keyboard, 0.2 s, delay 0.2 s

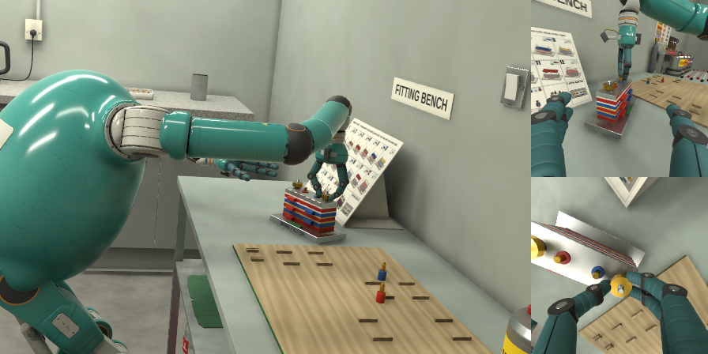R 217 457 1741, 0 100 0, 91 0 -42, 20, tips 0 -19 145, 12 17 146, -12 19 146. L 32 454 1877, 84 9 -53, -54 0 -84, 126, tips 0 75 145, 12 -74 147, -12 -74 147. Base. Camera 583, 3 24 97, 99 -11 0

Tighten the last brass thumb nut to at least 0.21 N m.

R> z11 thumb 0 -4 0 index 0 5 0 middle 0 3 0
